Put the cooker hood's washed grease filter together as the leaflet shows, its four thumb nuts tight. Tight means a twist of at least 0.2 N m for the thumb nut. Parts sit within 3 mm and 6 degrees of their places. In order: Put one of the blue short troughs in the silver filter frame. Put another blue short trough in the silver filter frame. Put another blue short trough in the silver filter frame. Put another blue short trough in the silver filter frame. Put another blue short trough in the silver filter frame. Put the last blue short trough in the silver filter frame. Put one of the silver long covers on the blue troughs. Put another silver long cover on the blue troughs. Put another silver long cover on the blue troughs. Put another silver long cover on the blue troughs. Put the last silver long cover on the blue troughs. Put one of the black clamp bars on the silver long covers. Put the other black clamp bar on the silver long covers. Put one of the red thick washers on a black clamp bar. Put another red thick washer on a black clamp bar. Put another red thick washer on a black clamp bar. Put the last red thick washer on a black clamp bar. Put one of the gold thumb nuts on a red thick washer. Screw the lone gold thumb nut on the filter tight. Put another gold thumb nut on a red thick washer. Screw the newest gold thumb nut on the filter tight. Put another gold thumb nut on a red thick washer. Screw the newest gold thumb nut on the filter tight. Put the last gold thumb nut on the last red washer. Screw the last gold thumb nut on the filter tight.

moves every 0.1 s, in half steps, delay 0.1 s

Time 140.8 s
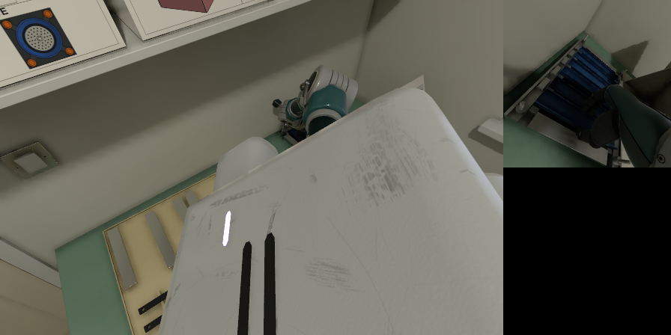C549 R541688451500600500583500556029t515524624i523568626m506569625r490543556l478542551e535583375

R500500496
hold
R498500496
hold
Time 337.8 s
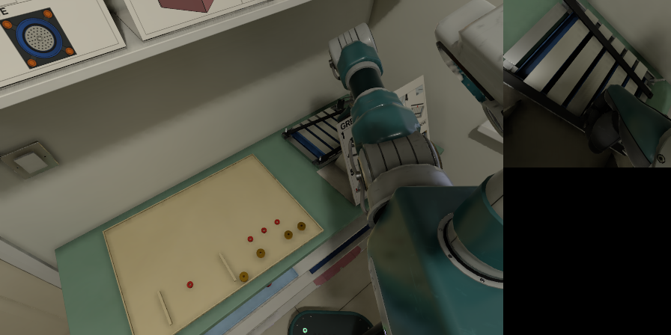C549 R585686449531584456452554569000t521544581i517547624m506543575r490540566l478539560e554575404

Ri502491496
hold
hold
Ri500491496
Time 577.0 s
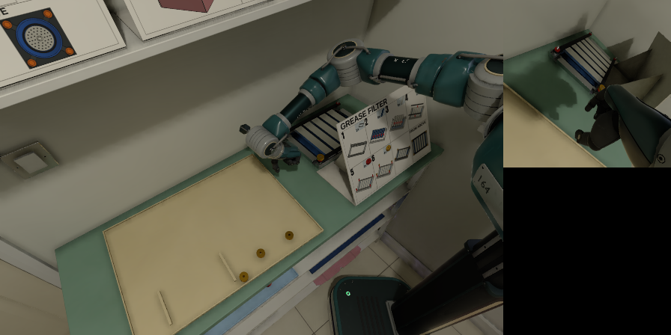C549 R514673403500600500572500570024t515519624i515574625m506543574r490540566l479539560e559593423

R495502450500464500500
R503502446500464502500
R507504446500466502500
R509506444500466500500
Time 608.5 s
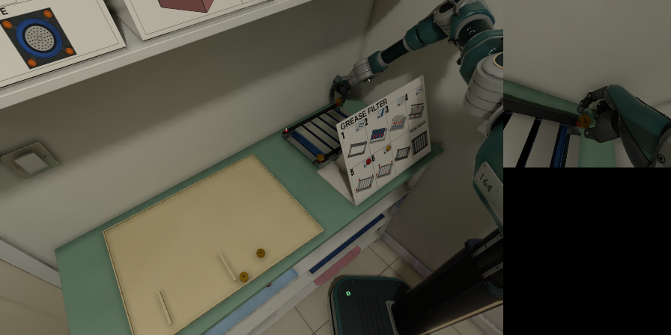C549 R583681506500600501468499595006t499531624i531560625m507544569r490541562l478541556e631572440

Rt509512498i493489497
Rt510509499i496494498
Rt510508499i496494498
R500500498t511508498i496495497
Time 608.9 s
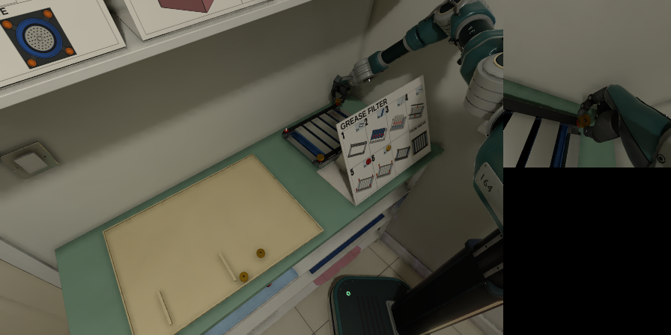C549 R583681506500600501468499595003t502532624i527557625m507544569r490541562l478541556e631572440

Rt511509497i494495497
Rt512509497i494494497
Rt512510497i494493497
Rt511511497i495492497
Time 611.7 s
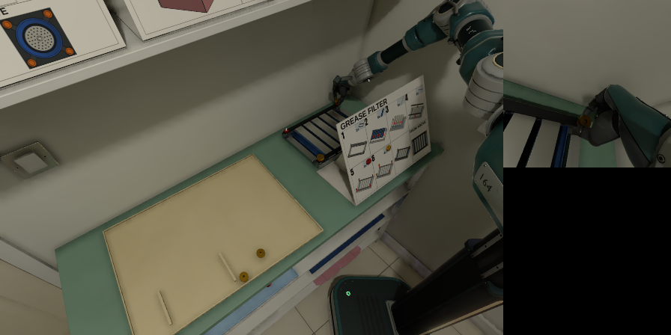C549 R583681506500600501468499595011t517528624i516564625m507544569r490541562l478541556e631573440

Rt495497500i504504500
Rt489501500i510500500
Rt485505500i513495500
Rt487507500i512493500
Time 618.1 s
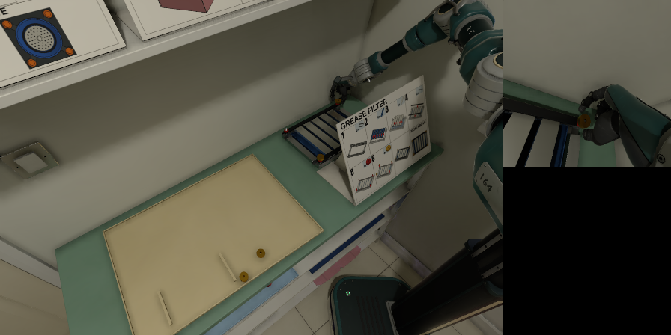C549 R583681506500600501468499595010t500529624i530563626m507544569r490541562l478541556e631573440

Rt508512498i494489497
Rt509512498i493489497
Rt510508499i496493498
Rt510508499i496494498
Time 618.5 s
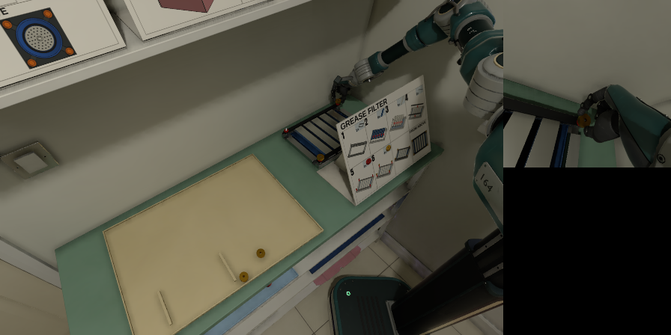C549 R583681506500600501468499595003t502533624i527557625m507544569r490541562l478541556e631573440

Rt511508498i496495497
Rt511508498i494495497
Rt512509497i494494497
Rt511510497i494493497
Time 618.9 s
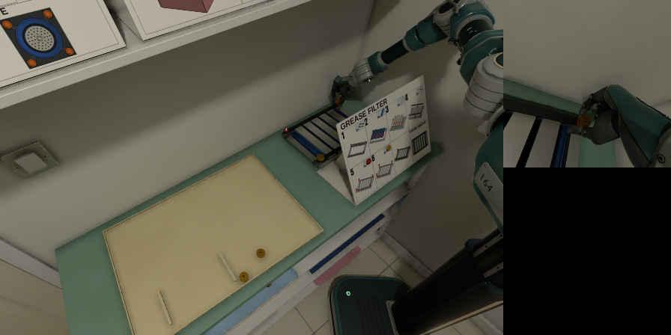C549 R583681506500600501468499595007t506530624i524560625m507544569r490541562l478541556e631573440

Rt510511497i494492498
Rt509512496
Ri498491497
Rt501498500i498504500
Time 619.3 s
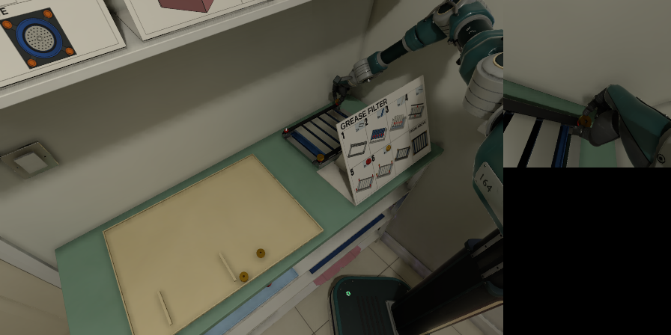C549 R583681506500600501468499595009t516529624i516562626m507544569r490541562l478541556e631573440

Rt499494500i499506500
Rt497495500i501506500
Rt492498500i507502500
Rt487503500i512498500
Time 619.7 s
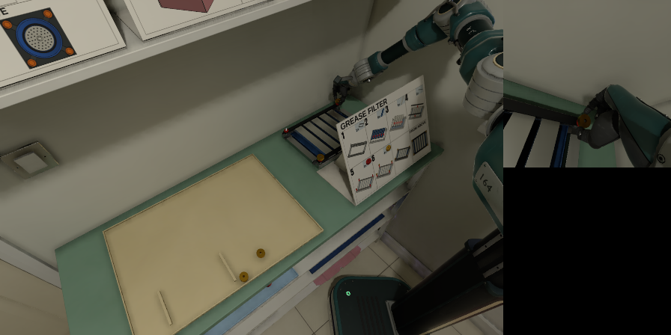C549 R583681506500600501468499595017t515525624i516568625m507544569r490541562l478541556e631573440

Rt485506500i514494500
Rt490508500i509493500
Rt498509500i502492499
Rt506511499i496489498
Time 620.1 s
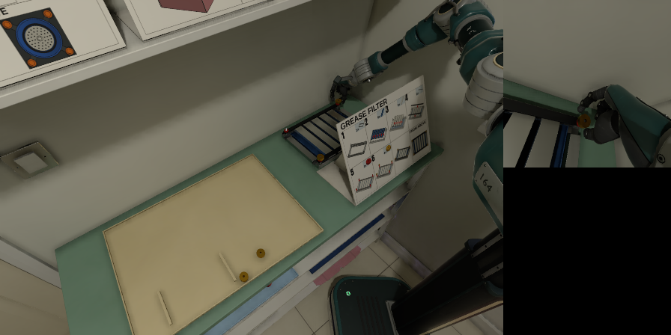C549 R583681506500600501468499595008t500531624i531562626m507544569r490541562l478541556e631573440

Rt509512499i493488497
Rt510508499i495493498
Rt510508499
Rt511508498i496494497
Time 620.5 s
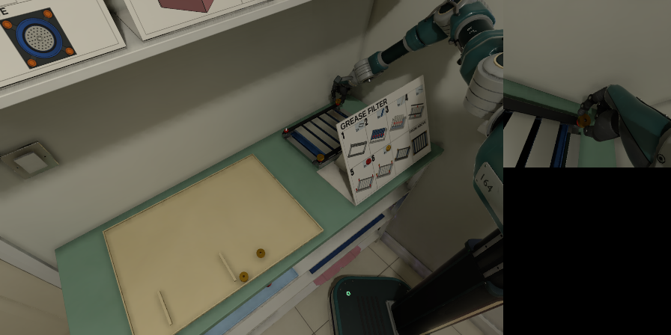C549 R583681506500600501468499595003t502532625i527557625m507544569r490541562l478541556e631573440

Rt511508498i495494497
Rt511509497i494494497
Rt511510497i493494497
Rt510511497i494493497
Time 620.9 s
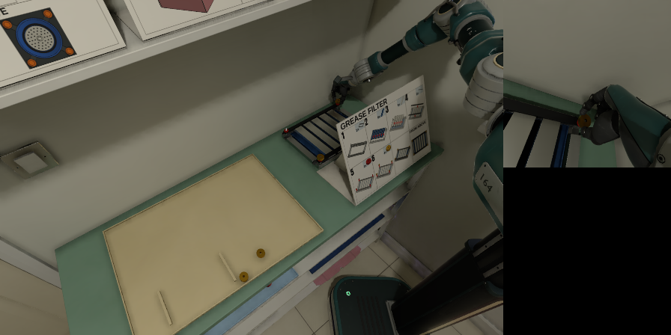C549 R583681506500600501468499595008t508529624i523560625m507544569r490541562l478541556e631573440

Rt509512497i495492497
Rt508512496
Rt502499499i497502500
Rt500496499i499505500
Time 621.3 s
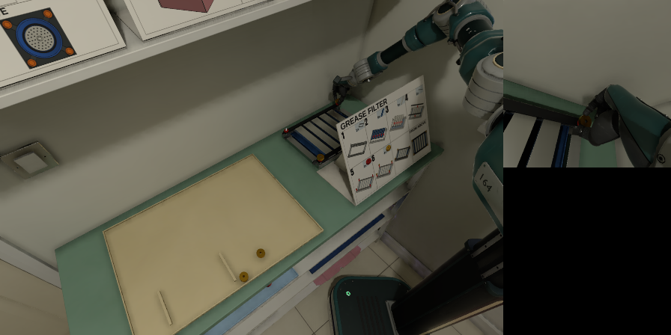C549 R583681506500600501468499595009t517529624i516563625m507544569r490541562l478541556e631573440

Rt498495500i500506500
R502500496t494497500i504504500
R500500496t489501500i510500500
Rt486505500i514495500
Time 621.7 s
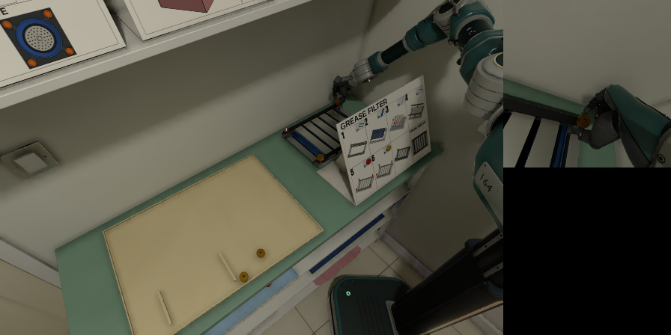C549 R583681506500600501468499595017t513524624i518568625m507544569r490541562l478541556e631573440

Rt487507500i512493500
Rt494508500i505492500
Rt503510499i498490498
Rt509512499i494488497
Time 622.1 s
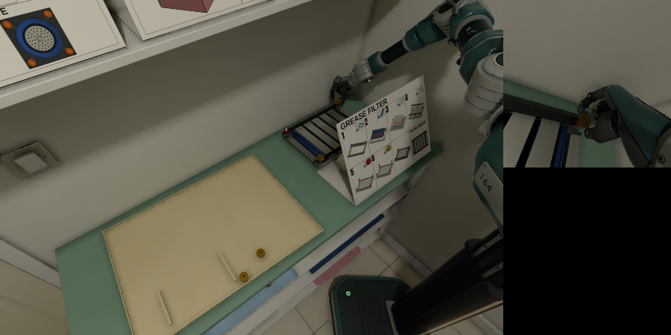C549 R583681506500600501468499595006t499531624i531560625m507544569r490541562l478541556e631573440

Rt511509500
Rt510508499i495494498
Rt510508499
Rt511508498i495494497
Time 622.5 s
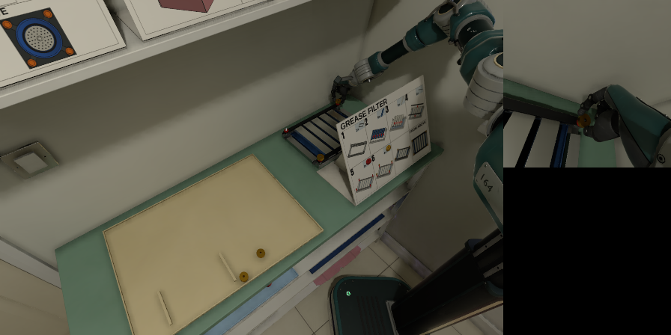C549 R583681506500600501468499595004t502532624i527558625m507544569r490541562l478541556e631573440

Rt512509498i495494497
Rt512509497i494494497
Rt512510497i494493497
Rt511511497i494492497
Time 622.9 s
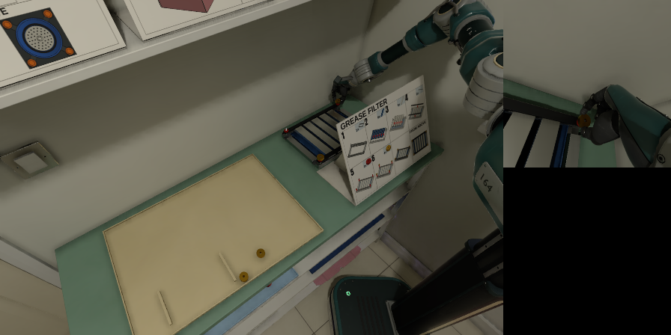C549 R583681506500600501468499595008t508529624i522562625m507544569r490541562l478541556e631573440

Rt509512497
Rt504500499i496501500
Rt503498499i499504500
Rt502496499i500505500
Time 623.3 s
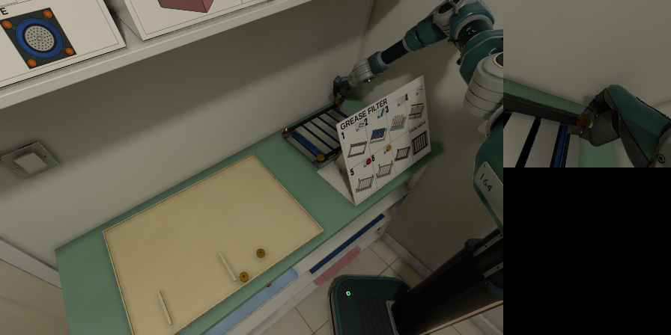C549 R583681506500600501468499595012t514527624i515564625m507544569r490541562l478541556e631573440

Rt499497500i503504500
Rt492499500i508501500
Rt486503500i512497500
Rt485507500i513493500
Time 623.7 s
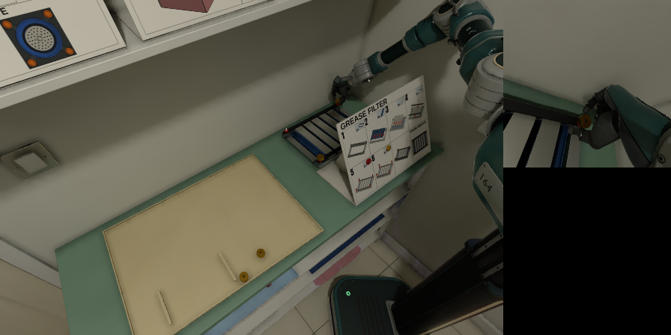C549 R583681506500600501468499595017t511525624i521568625m507544569r490541562l478541556e631573440

Rt491508500i508492500
Rt500510500i501491499
Rt507511499i495489497
Rt509512499i493489497
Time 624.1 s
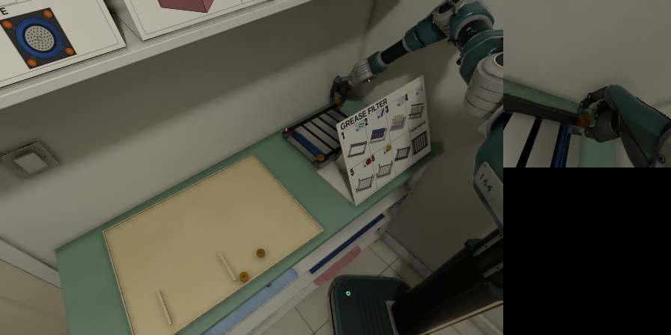C549 R583681506500600501468499595004t500533624i530558625m507544569r490541562l478541556e631573440

Rt510508499i495494498
Rt510507499
Rt511507498i496494497
Rt511508498i495494497
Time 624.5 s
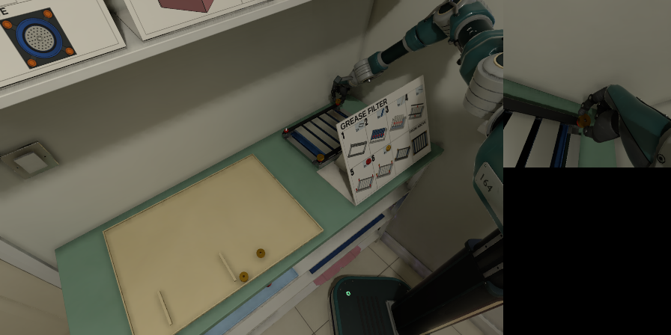C549 R583681506500600501468499595004t503532624i527558625m507544569r490541562l478541556e631573440

Rt512509497i494494497
Rt512510497i494493497
Rt511511497i494492497
Rt510512497
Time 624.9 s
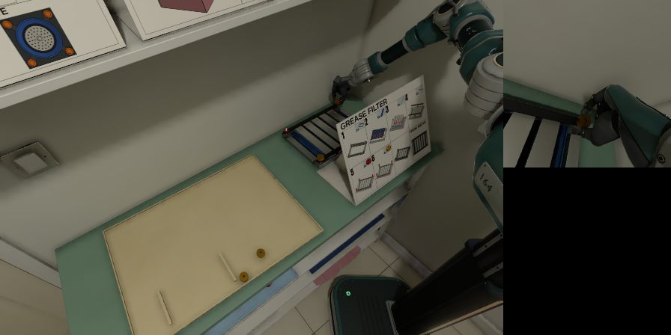C549 R583681506500600501468499595009t509529624i520562625m507544569r490541562l478541556e631573440

hold
Rt503499500i498502500
Rt502496499i499505500
Rt501496500i500505500
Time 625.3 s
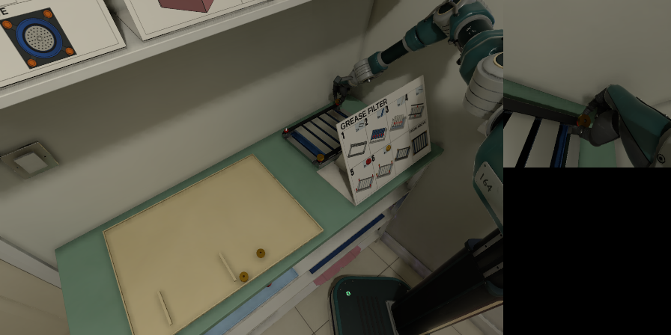C549 R583681506500600501468499595012t514528625i516565626m507544569r490541562l478541556e631573440

Rt495498500i505503500
Rt489501500i511499500
Rt485506500i514494500
Rt489508500i511492500
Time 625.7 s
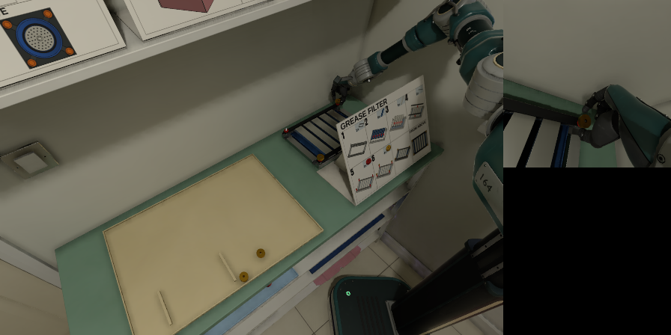C549 R583681506500600501468499595015t508525624i524568626m507544569r490541562l478541556e631573441

Rt496509499i503492499
Rt504510499i496490498
Rt509512499i494488497
Rt510508499i495492498
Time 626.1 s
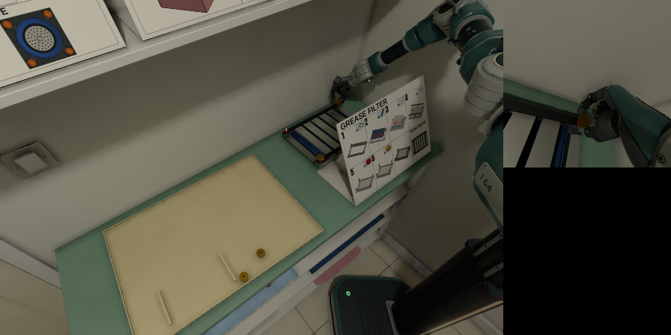C549 R583681506500600501468499595003t501533624i528557625m507544569r490541562l478541556e631573440

Rt510508499
Ri495494497
Rt511508498i495494497
Rt511508498i494494497
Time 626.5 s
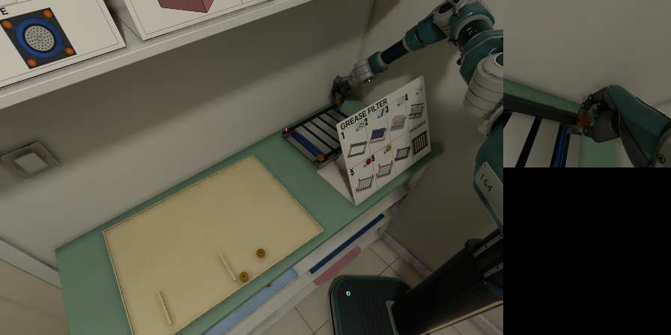C549 R583681506500600501468499595004t503532625i526558625m507544569r490541562l478541556e631573440

Rt512509497i494493497
Rt512510497i494492497
Rt511511497i495491497
Rt510512497
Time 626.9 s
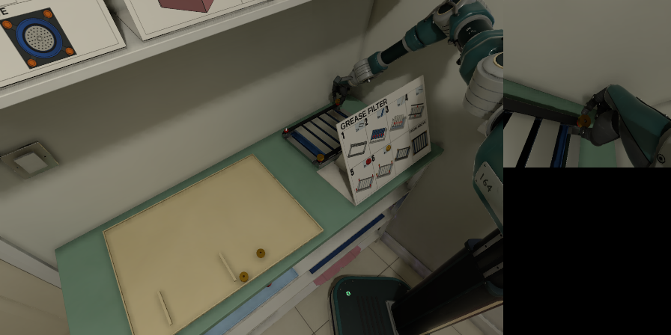C549 R583681506500600501468499595010t510529624i519563626m507544569r490541562l478541556e631573440

Rt504500500i497501500
Rt503497499i499504499
Rt502496499i500505499
Rt497497500i503503500
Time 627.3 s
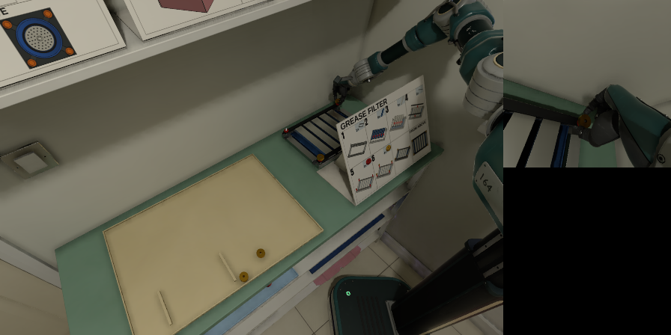C549 R583681506500600501468499595014t515527624i515566625m507544569r490541562l478541556e631573440

Rt491500500i509500500
Rt486504500i513496500
Rt486507500i513493500
Rt493508500i507492500
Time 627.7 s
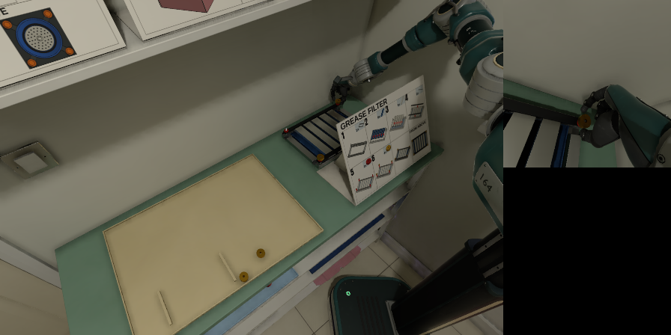C549 R583681506500600501468499595013t504527624i527566625m507544569r490541562l478541556e631573441

Rt501510500i499491499
Rt508512499i494488498
Rt509512498i493489497
Rt510508499i495493498
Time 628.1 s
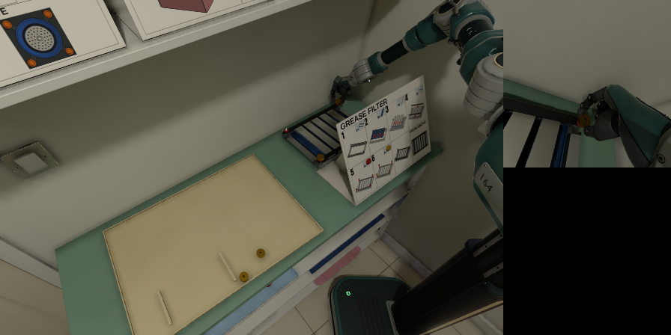C549 R583681506500600501468499595002t501533625i528557625m507544569r490541562l478541556e631573440

Rt510507499i495494497
Rt511507498i495494497
Rt512508498i495494497
R500500496t512509497i494493497
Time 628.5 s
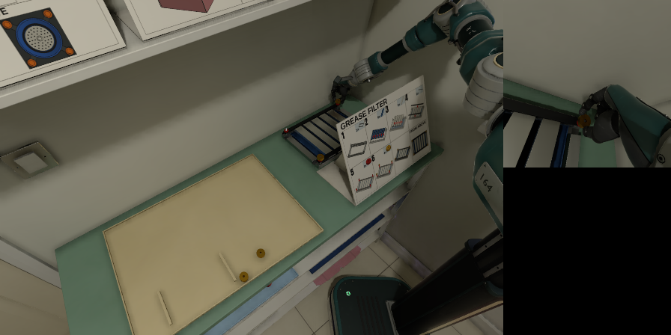C549 R583681506500600501468499595006t504531624i525560625m507544569r490541562l478541556e631573440

Rt512510497i494492497
Rt511511497i495491497
Rt510512497i497490497
Ri498490497
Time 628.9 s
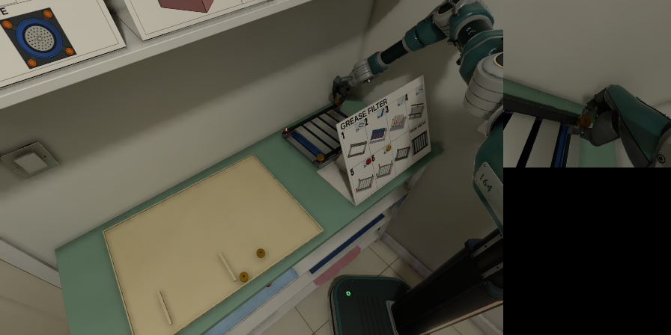C549 R583681506500600501468499595010t513528625i518563626m507544569r490541562l478541556e631573440

Rt502498499i498503499
Rt501495499i499505499
Rt498496500i501504500
Rt493498500i507502500
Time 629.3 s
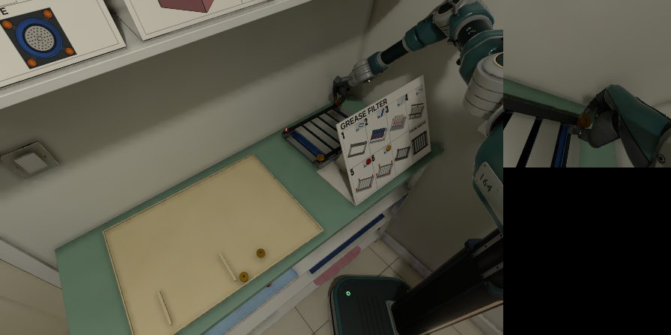C549 R583682506500600501468499595015t516526624i515567625m507544569r490541562l478541556e631573440

Rt487503500i512498500
Rt485506500i514494500
Rt489508500i509493500
Rt498509500i502491500
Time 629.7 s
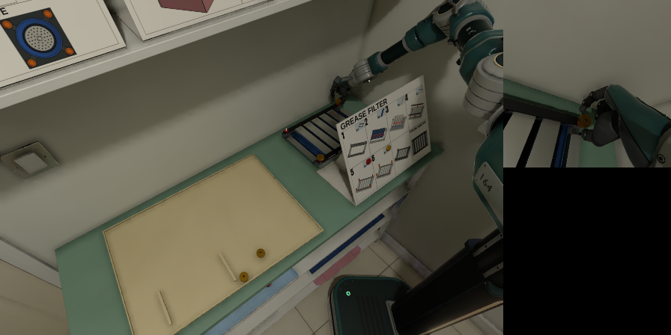C549 R583682506500600501468499595011t502528624i529564625m507544569r490541562l478541556e631573441

Rt506511499i496489498
Rt509512499i493488497
Rt510508499i495493497
Rt510507499
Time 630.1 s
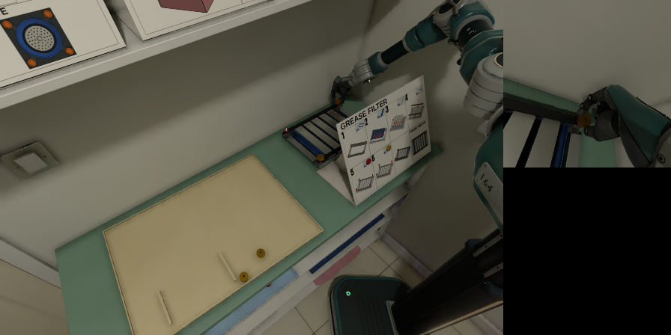C549 R583682506500600501468499595002t501533624i528557625m507544569r490541562l478541556e631573440

Rt511507498i496494497
Rt511508498i495495497
Rt511509497i494494497
Rt511510497i493494497
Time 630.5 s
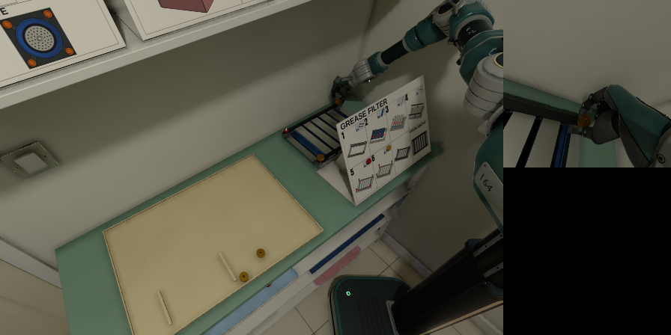C549 R583682506500600501468499595006t506530624i525559625m507544569r490541562l478541556e631573441

Rt511511497i494492497
Rt510512497i495491497
hold
Rt502499499i498502500
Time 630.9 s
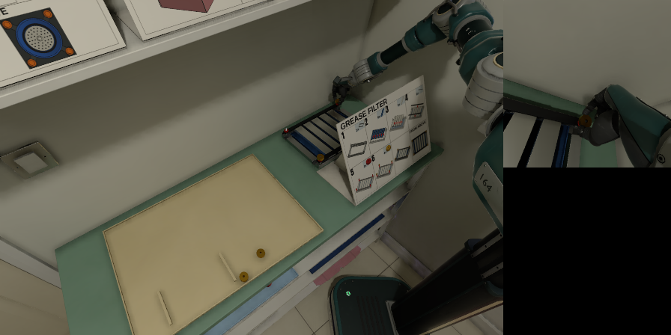C549 R583682506500600501468499595010t515529625i517563625m507544569r490541562l478541556e631573441

Rt500496499i499505500
Rt499495499i500506500
Rt495497500i504503500
Rt489501500i510499500
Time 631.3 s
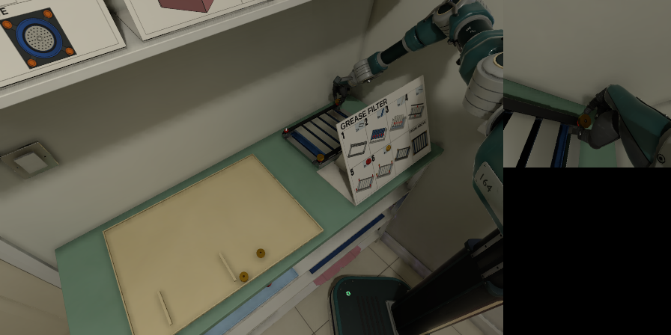C549 R583682506500600501468499595016t516525624i516568625m507544569r490541562l478541556e631573441

Rt485505500i513495500
Rt487507500i512493500
Rt495508500i506493500
Rt503510500i498490499
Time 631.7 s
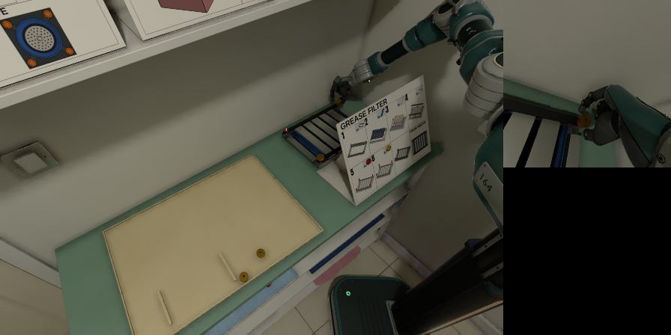C549 R583682506500600501468499595009t500529624i530563625m507544569r490541562l478541556e631573441

Rt509512499i494488497
Rt511509499i494491497
hold
Rt510508499i495494498
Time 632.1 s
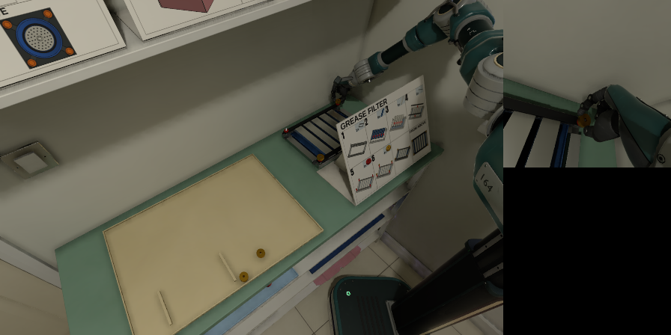C549 R583682506500600501468499595003t502533624i528557625m507544569r490541562l478541556e631573440

Rt510508498i495494497
Rt511508498i494494497
Rt512509497i494494497
Rt511510497i494493497
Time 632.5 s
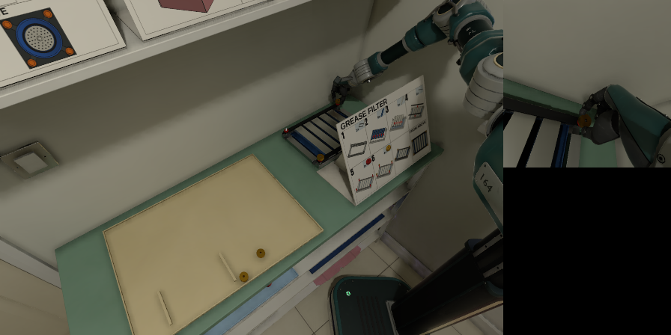C549 R583682506500600501468499595007t507530625i523560625m507544569r490541562l478541556e631573441

Rt510511497i495492497
Rt508512497i496491497
Rt503500499i497502500
Rt501497499i498504500
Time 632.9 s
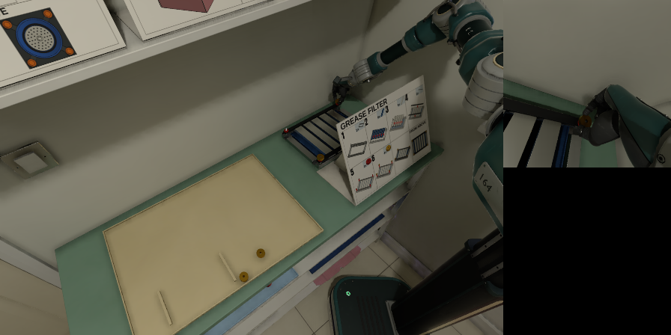C549 R583682506500600501468499595010t516529625i516563625m507544569r490541562l478541556e631573441

Rt500495500i500506500
Rt497496500i502504500
Rt492499500i508501500
Rt486504500i512497500
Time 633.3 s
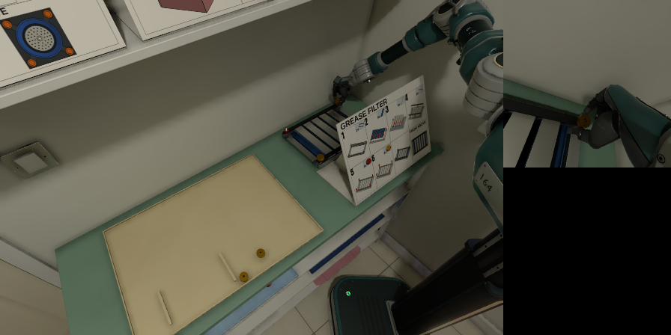C549 R583682506500600501468499595017t515524624i517568626m507544569r490541562l478541556e631573441

Rt485507500i513494500
Rt491508500i508493500
Rt500509500i501491499
Rt507511499i495489498
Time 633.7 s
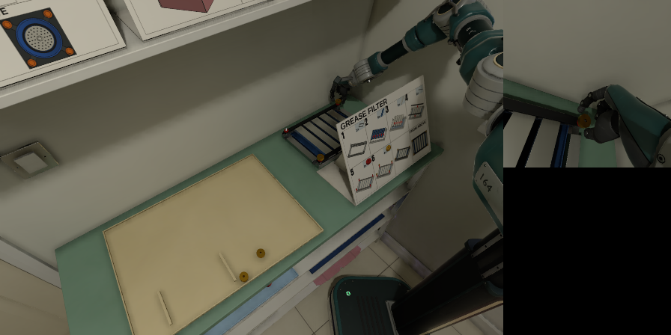C549 R583682506500600501468499595007t499531624i531562626m507544569r490541562l478541556e631573441

Rt510512498i494488496
Rt510508499i495493498
R498500498t510507499
Rt511508498i495494497
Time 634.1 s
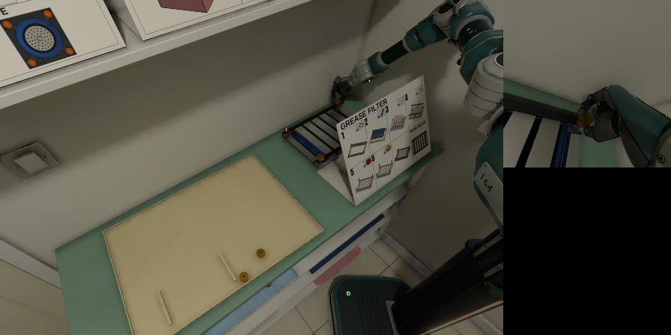C549 R583682506500600501468499595003t502533624i527557625m507544569r490541562l478541556e631573441

Rt511508498i495494497
Rt512509498i494494497
Rt512510497i494494497
Rt511511497i494493497
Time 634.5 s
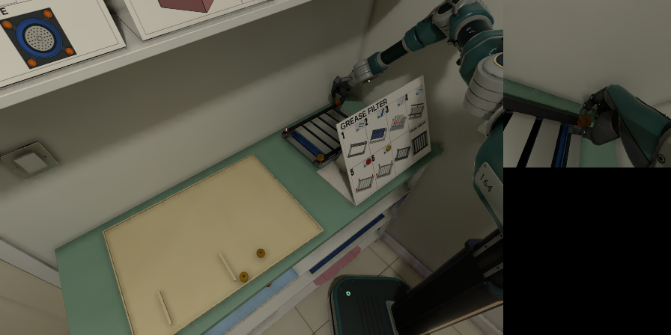C549 R583682506500600501468499595008t508529625i522560625m507544569r490541562l478541556e631573441

Rt509512496
Rt507512496i498491497
Rt501499499i498503500
Rt500495500i499506500
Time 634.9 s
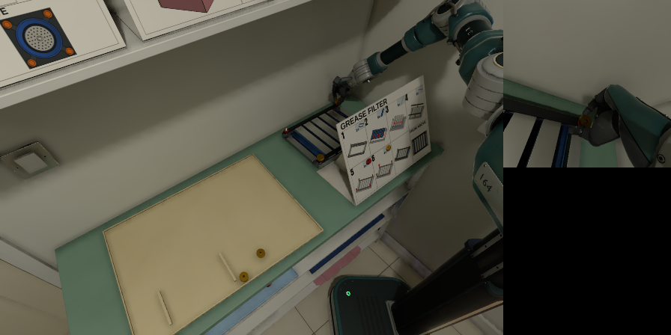C549 R583682506500600501468499595009t517529624i516562625m507544569r490541562l478541556e631573441

Rt498495500i500506500
Rt494497500i505503500
Rt488502500i511499500
Rt485506500i514494500
